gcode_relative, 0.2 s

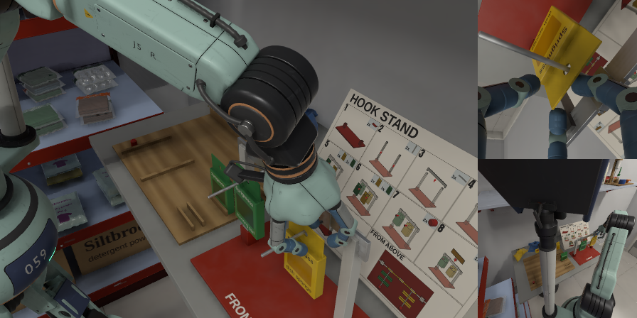R 620 -43 245, 20 25 -95, 65 69 32, 32, tips 0 -26 147, 20 12 147, -20 12 147. Base. Camera 641 -471 672, -23 78 -58, 97 25 -4

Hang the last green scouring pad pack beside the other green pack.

G91 G1 X-0.1 Y1.0 Z17.5 A0.0 B0.0 C0.0 S33.4
